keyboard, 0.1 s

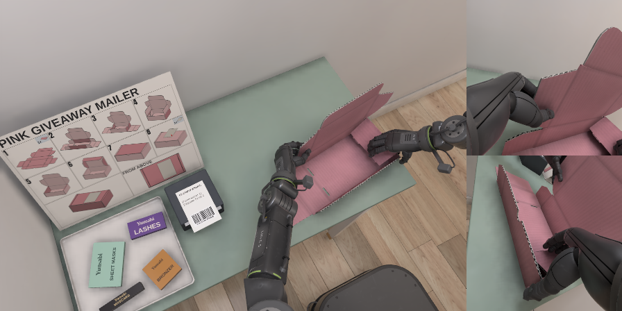R 419 910 407, -3 100 0, -96 -3 28, 73, tips 12 -3 104, 17 81 105, 4 84 105, -11 89 102, -23 82 89. L 183 846 402, 75 44 49, 51 9 -86, 0, tips 13 -32 104, 17 -42 105, 4 -42 105, -11 -39 102, -24 -40 92. Base. Camera 1738, 0 91 41, 100 0 0

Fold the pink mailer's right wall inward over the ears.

R> a2 s1 e3 x1
